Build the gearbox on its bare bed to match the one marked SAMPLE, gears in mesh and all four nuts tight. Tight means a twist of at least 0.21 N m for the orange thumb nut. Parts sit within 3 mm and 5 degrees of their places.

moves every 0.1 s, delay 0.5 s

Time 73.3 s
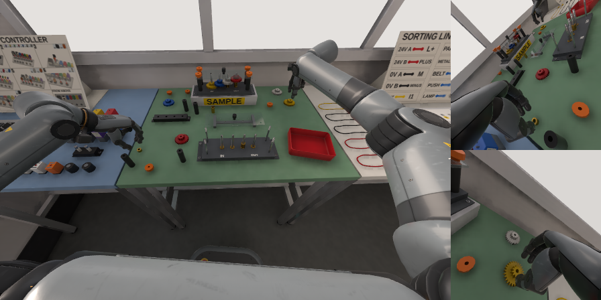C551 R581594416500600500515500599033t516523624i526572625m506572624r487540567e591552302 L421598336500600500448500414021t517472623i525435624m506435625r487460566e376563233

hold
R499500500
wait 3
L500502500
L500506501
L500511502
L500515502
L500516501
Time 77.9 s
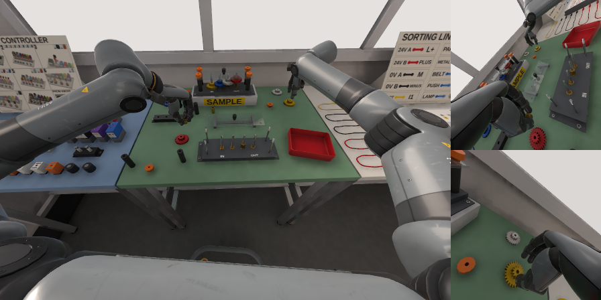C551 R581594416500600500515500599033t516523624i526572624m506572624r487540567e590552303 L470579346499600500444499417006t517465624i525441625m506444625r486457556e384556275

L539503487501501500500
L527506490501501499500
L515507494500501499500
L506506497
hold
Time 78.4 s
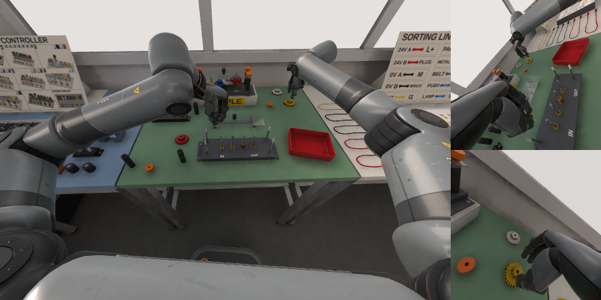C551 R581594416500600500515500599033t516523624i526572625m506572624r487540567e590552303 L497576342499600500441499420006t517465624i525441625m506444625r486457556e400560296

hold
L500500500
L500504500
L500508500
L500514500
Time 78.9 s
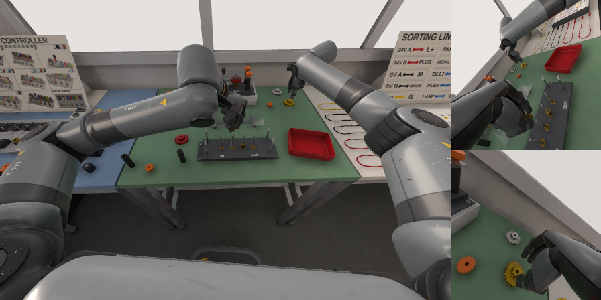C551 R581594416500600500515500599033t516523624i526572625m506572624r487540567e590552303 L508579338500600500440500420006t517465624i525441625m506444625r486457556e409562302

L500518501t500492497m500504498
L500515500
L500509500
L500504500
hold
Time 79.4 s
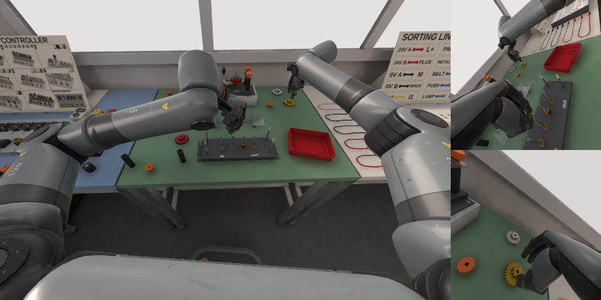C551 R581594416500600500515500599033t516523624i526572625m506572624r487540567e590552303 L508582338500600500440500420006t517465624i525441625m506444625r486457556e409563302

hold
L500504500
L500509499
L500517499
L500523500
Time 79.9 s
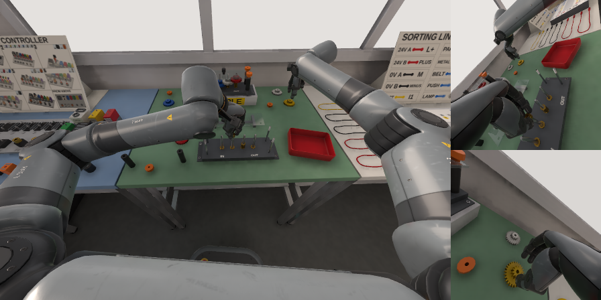C551 R581594416500600500515500599033t516523624i526572625m506572624r487540567e590552303 L508587338500600500440500420006t517465623i525441625m506443625r486457556e408566300

L500524500
L499522500
L500516500e497504497
L500509500t500493498
L500504500t500498500i500501500m500501500
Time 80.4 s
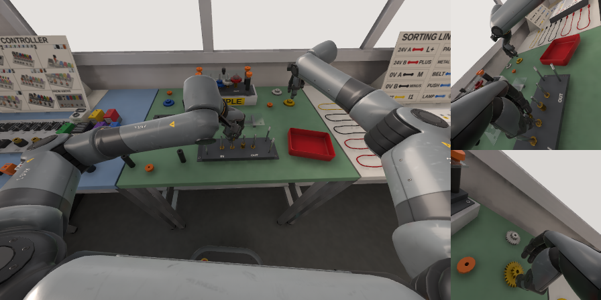C551 R581594416500600500515500599033t516523624i526572625m506572624r487540567e590552303 L508593338500600500440500420006t517465623i525441625m506443625r486457556e408568299

Lt500501500i500499500m500499500
Lt500501500i500498500m500498500
Lt500501500i500498500m500498500
Lt500502500i500497500m500497500
Lt500505500i500495500m500493500r500501502
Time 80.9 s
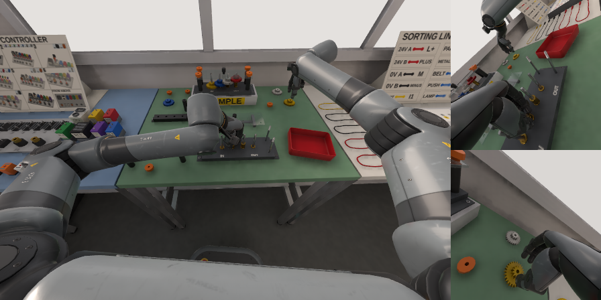C551 R581594416500600500515500599033t516523624i526572624m506572624r487540567e590552303 L508601338500600500440500420007t516465623i525441625m506443625r486457556e407571297

Lt500505500r500501505
Lt500503500r500503506
Lr500502506
Lr500501505
Lr500500504
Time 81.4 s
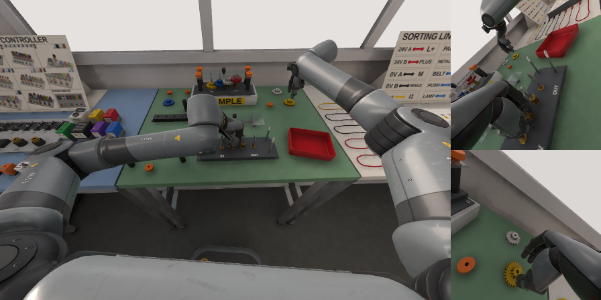C551 R581594416500600500515500599033t516523624i526572625m506572624r487540567e590552303 L508601338500600500440500420012t516468623i525438625m506440625r486457556e407572297

L500499500
L500493500
L500484500
L500470500
L499460502
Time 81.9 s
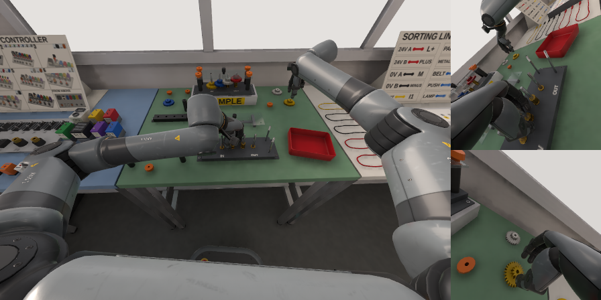C551 R581594416500600500515500599033t516523624i526572625m506572624r487540567e590552303 L508601338500600500440500420021t516472623i525434625m506435625r487460565e407572297

L496460511500502500500
L492466522500505500500
L487478535500507500500
L483489544500509500500
L482498548500510500500
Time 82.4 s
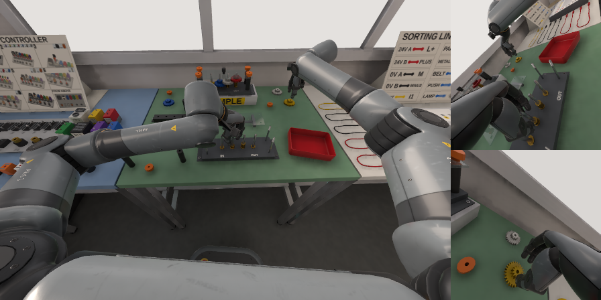C551 R581594416500600500515500599033t516523624i526572624m506572624r487540567e590552303 L508589339500600500440500420021t516472623i525434625m506435625r487460566e407567300

L482504549500510500500
L482509548500509499500
L482512548501509499500
L482515548501509500500
L483516546501509500500
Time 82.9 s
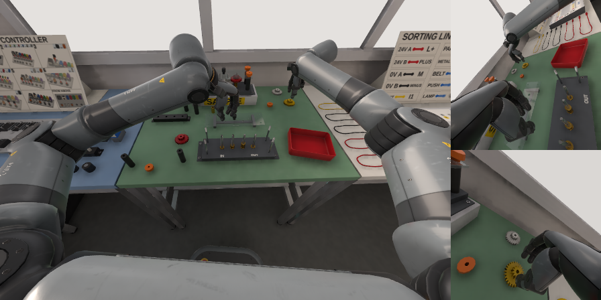C551 R581594416500600500515500599033t516523624i526572625m506572624r487540567e590552303 L501579356500600500430500428021t516472623i525434625m506435625r487460566e407561301

L485517541501508500500
L487516534501507500500
L491512523501505500500e514496507
L495508512
L498504505
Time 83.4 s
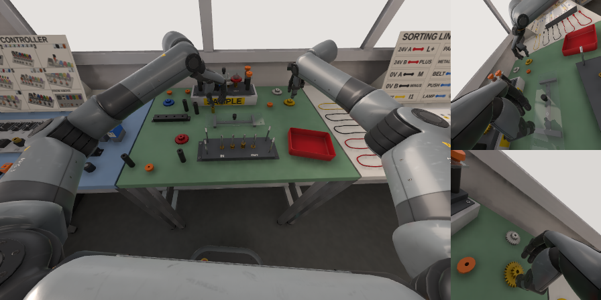C551 R581594416500600500515500599033t516523624i526572625m506572624r487540567e590552303 L492586382500600499419500442021t516472623i525434625m506435625r487460566e413561305

hold
hold
hold
hold
L500500500500501500500
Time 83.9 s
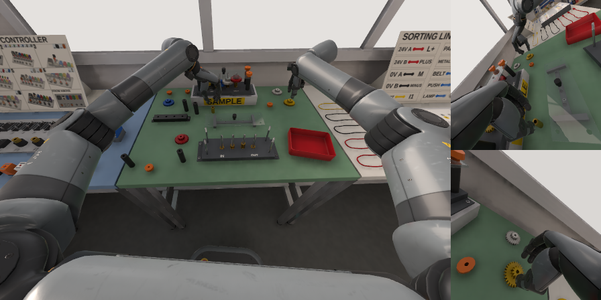C551 R581594416500600500515500599033t516523624i526572624m506572624r487540567e590552303 L486593396500600500414500450021t516472623i525434625m506435625r487460566e422560309

L500502500
L501504500
L500510500
L500516500
L500519500
L500518500
L500515500
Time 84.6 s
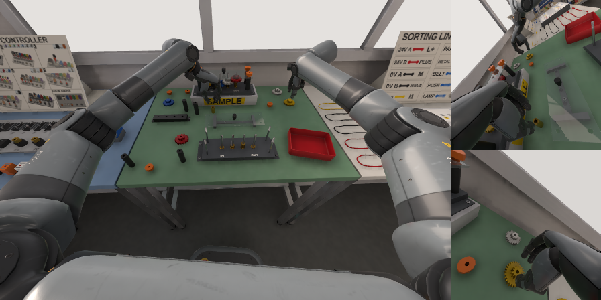C551 R581594416500600500515500599033t516523624i526572625m506572624r487540567e590552303 L486593396500600500413500450021t516472623i525434625m506435625r487460566e422560309

L500510500
L500504499
L500501499
L500500500
Lt501497500i500503500m500504500
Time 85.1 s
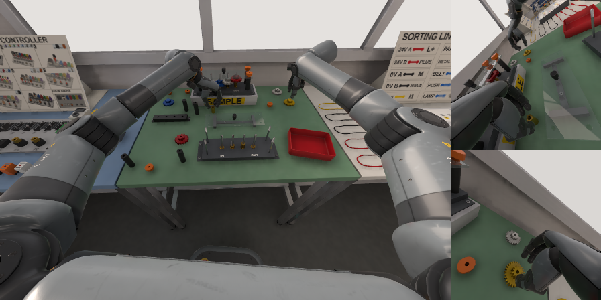C551 R581594416500600500515500599033t516523624i526572625m506572624r487540567e590552303 L486602396500600500413500450021t516472623i525434625m506435625r487460566e422564309

Lt501495500i500505500m500506500
Li500505500
Lt500496500i499505500m500506500
Lt500496500i500505500
Lt500496500m500502499
Lt500497499i500501499m500502498
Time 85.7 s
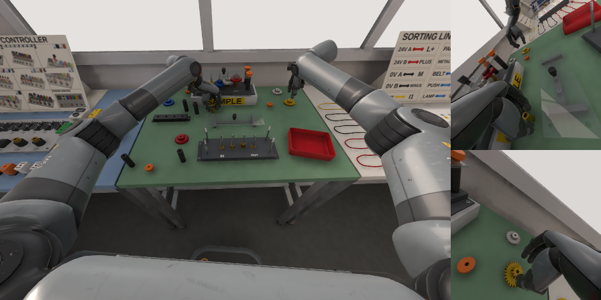C551 R581594416500600500515500599033t516523624i526572625m506572624r487540567e590552303 L486604396500600500413500450020t516471623i525434625m506435625r487460566e422565308

Lt501493498i500503499m500503498r500499498
Lt501494498r500500497
Lt501493498i500504499m500504499
Li500505498r500500497
Lr500500497
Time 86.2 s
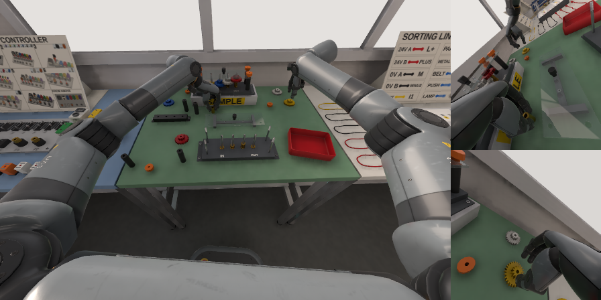C551 R581594416500600500515500599033t516523624i526572625m506572624r487540567e590552303 L486604396500600500413500450009t517467624i525441625m506442625r487460566e422565308

hold
L500499500i500504499r500500497
L501493499
L502485497
L506474491500499500500r500499498
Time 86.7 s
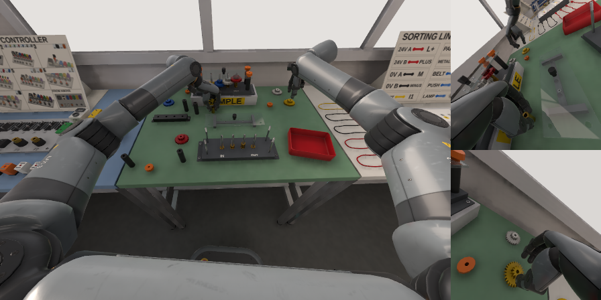C551 R581594416500600500515500599033t516523624i526572625m506572624r487540567e590552303 L486604396500600500413500450007t517465623i525441625m506443625r487460563e422565308

L511466484500498500500
L518466474500497500500t500492498
L523471467500497500500t501491497m500504498r500499499e488490497
L525477463499496501500t501490497i500505498m500505498e491494497
L527481461499496500500r500499499e494496498
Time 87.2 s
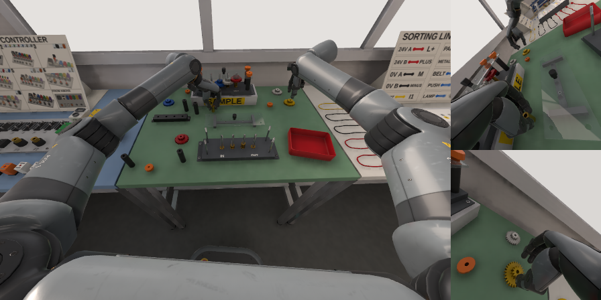C551 R581594416500600500515500599033t516523624i526572625m506572624r487540567e590552303 L487601395500600500413500450007t517466623i525441625m506443625r487460559e422564308

L529485460500496500500i500506498e497498499
L529488459500496500500
L529490458499496500500
L529492458499496500500
L530494459500496500500
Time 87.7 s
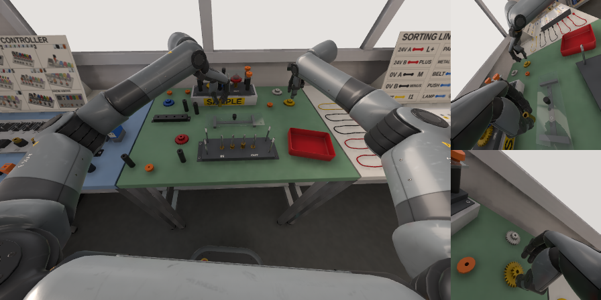C551 R581594416500600500515500599033t516523624i526572625m506572624r487540567e590552303 L497585381499600500416500445006t517465623i525441625m506443625r487458557e416560307

L530495459500496500500
L527497463499497500500
L522500469499498500500
L515502478500498500500
L509502487
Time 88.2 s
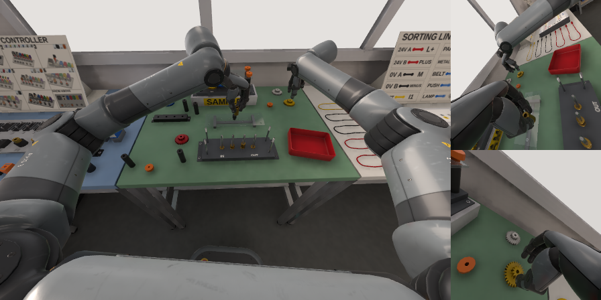C551 R581594416500600500515500599033t516523624i526572625m506572624r487540567e590552303 L515578356500600500421500438006t517465623i525441625m506443625r486458557e418559308

L504502494
Lt501494498i500504499m500503499
hold
hold
L500502500t501493498
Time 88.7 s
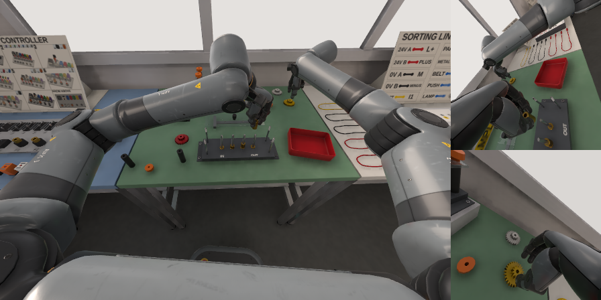C551 R581594416500600500515500599033t516523624i526572624m506572624r487540567e590552303 L527577340500600500425500434006t517465623i525441625m506443625r486458557e424560310

L500506500
L500511500
L500514500500499500500
L500512500
L500508500
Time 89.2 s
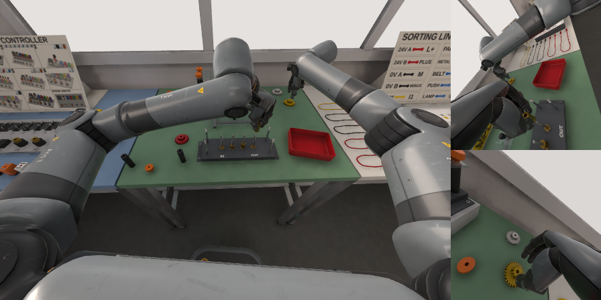C551 R581594416500600500515500599033t516523624i526572625m506572624r487540567e590552303 L527578339500600500425500434007t517465623i525441625m506443625r486458557e424560310

hold
hold
hold
L500504499
L500509499
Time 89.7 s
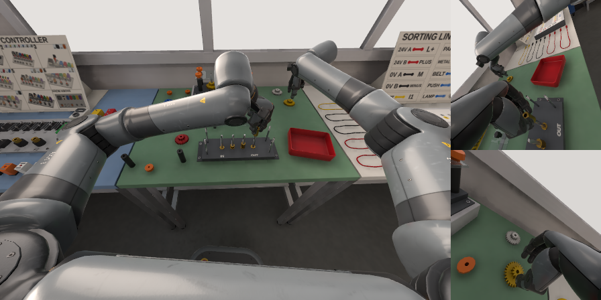C551 R581594416500600500515500599033t516523624i526572625m506572624r487540567e590552303 L527583339500600500425500434007t517465623i525441625m506443625r486458557e423563309

L499516500
L499523500
L500525500
L500522500
L500515500
L500510499t501495499i500503499m500502499
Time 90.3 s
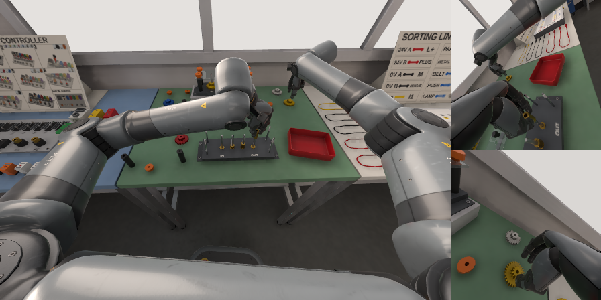C551 R581594416500600500515500599033t516523624i526572625m506572624r487540567e590552303 L527586339500600500425500434007t517465623i525441625m506443625r486458557e423564309

Lt500498500i500501500m500501500
L500501500t500501500i500499500m500499500
Lt500501500i500498500m500498500
Lt500502500i500498500m500498500
Lt500502500i500497500m500497500
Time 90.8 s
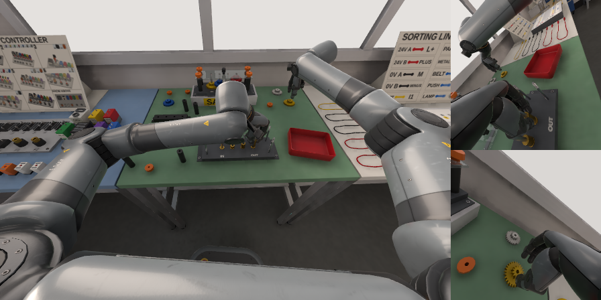C551 R581594416500600500515500599033t516523624i526572625m506572624r487540567e590552303 L527597339500600500425500434007t517465623i525441625m506443625r486458557e422570307

Lt500505500i501495500m500493500r500501502
Lr500501505
Lt500503500r500501505
Lr500501506
Lr500501505
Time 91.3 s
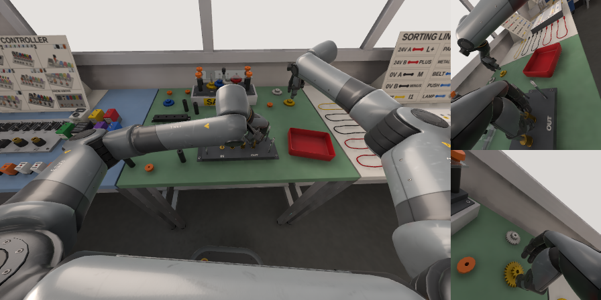C551 R581594416500600500515500599033t516523624i526572624m506572624r487540567e590552303 L527599339500600500425500434011t517468624i525439625m506441625r486458557e422570306

Lr500501504
L500499500
L500493500r500500501e499493502
L500484500r500500501
L500471499
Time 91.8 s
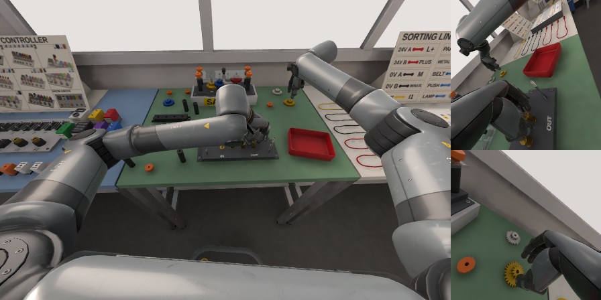C551 R581594416500600500515500599033t516523624i526572625m506572624r487540567e590552303 L527599339500600500425500434021t517472624i525435625m506434625r487459562e422570306

L500462499
L499462500
L497469502t500502500i500497500m500498500
L487480509500498500500t500506500i501494500m500494500
L476489518500497500500
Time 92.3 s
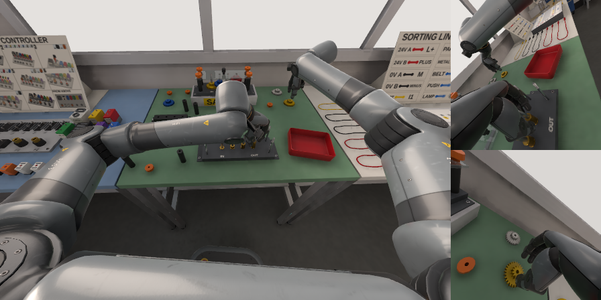C551 R581594416500600500515500599033t516523624i526572624m506572624r487540567e590552303 L527595339500600500425500434021t517472624i525435625m506434625r487460566e422568307

L466496526500495500500
L460499531500494500500
L458501532500494500500
L458502532500494500500
L457503533500494500500
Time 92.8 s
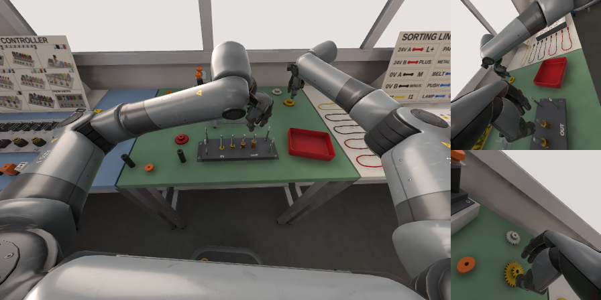C551 R581594416500600500515500599033t516523624i526572625m506572624r487540567e590552303 L525579341500600500426500433026t517474624i525432625m506432625r487460567e422561309

L457504533500494500500
L458505532500493500500e483495489
L458505532500493500500
L458506532500494501500
L458506532500494500500
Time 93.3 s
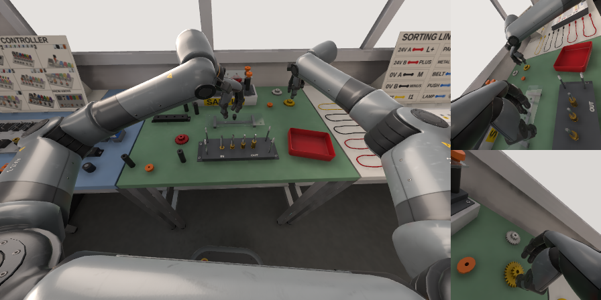C551 R581594416500600500515500599033t516523624i526572625m506572624r487540567e590552303 L501578359500600500434500425033t517478624i526429625m506428625r487460567e407560302

L458506532500494500500
L458507533501494500500
L458508532501493500500
L458509532500493500500
L459509532500494500500
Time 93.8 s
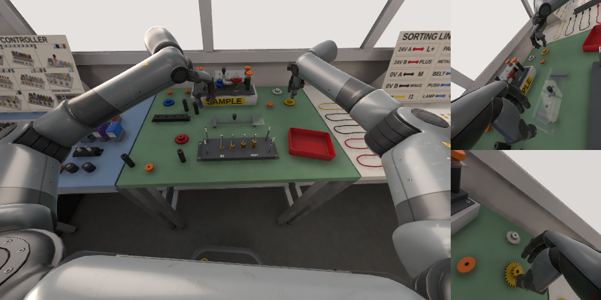C551 R581594416500600500515500599033t516523624i526572625m506572624r487540567e590552303 L478581376500600500444500417033t517478624i526429625m506428625r487460567e401558297

L459509532501494501500
L459510531501494501500
L460511531501494500500
L464513528501494500500
L471513523501495501500
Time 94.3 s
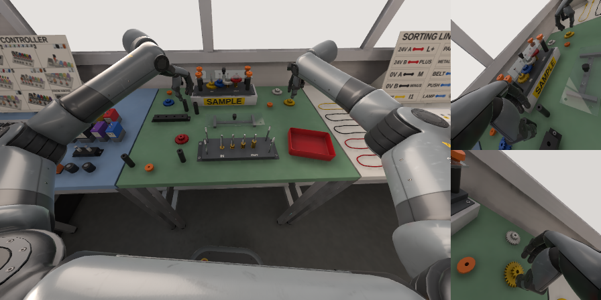C551 R581594416500600500515500599033t516523624i526572625m506572624r487540567e590552303 L457585392500600499453500412033t517478624i526429625m506428625r487460567e401558297

L481512515501497501500
L490508509
L496505503
L499501501
hold
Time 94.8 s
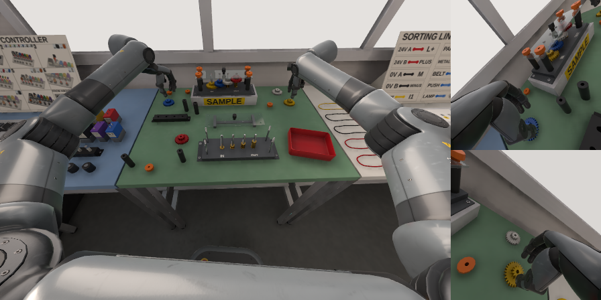C551 R581594416500600500515500599033t516523624i526572625m506572624r487540567e590552303 L435591409500600499463500407033t517478624i526429625m506428625r487460567e406558301

hold
R501504500
R501510499
R501517499
R501521500
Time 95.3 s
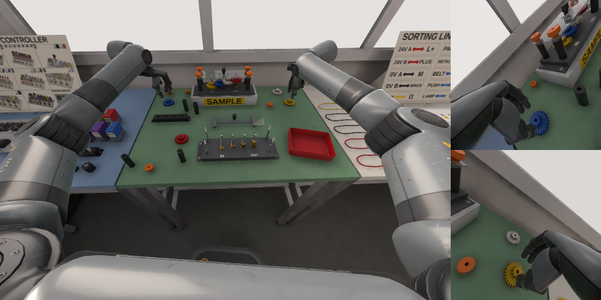C551 R581594416500600500515500599033t516523624i526572625m506572624r487540567e590552303 L429595414500600500466500406033t517478624i526429625m506428625r487460567e410558304

R501517500
R500511500
hold
hold
hold
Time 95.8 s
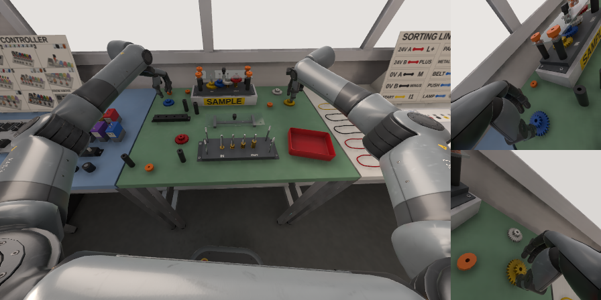C551 R581599416500600500515500599033t516523624i526572625m506572624r487540567e590554302 L429595414500600500466500406033t517478624i526429625m506428625r487460567e410558304

R500501500
R500502500
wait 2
Rt500504500i500498500m500498500
R500500499t500506500i500496500m500495500
hold
Rt500499500i500496500m500495500
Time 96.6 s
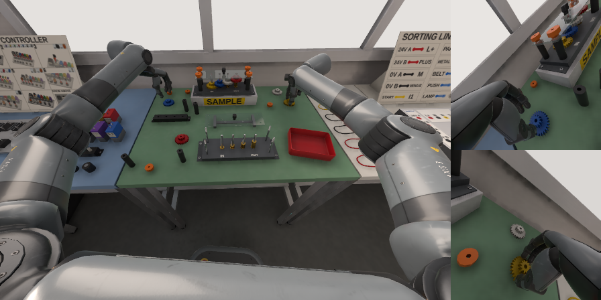C551 R581603417500600500515500599032t516523624i526571624m506572624r487540567e590556302 L429595414500600500466500406033t517478624i526429625m506428625r487460567e410558304

Ri500496500m500500501
Rt501500500i500501500m500499500
Rt501506499i500500499m500499499r500500499
Rt501510498i500498499m500497498r500500497
hold
Rm500496499r500500497
Rr500500497
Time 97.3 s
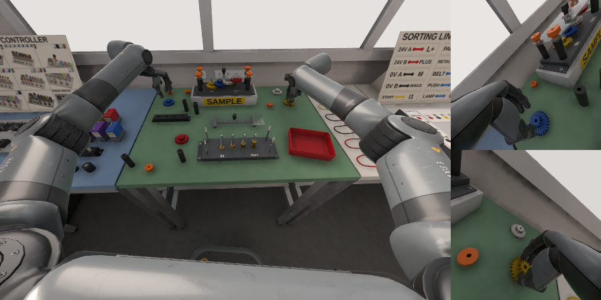C551 R581603416500600500515500599025t516525624i525566624m506567625r487540567e590556302 L429595414500600500466500406033t517478624i526429625m506428625r487460567e410558304

hold
R500494500t500507499i500497500m500495499r500500497
R498487499
R492476492500498500500t500508498i500496499r500500497
R484469485500495500500t500510498i500496499m500494498
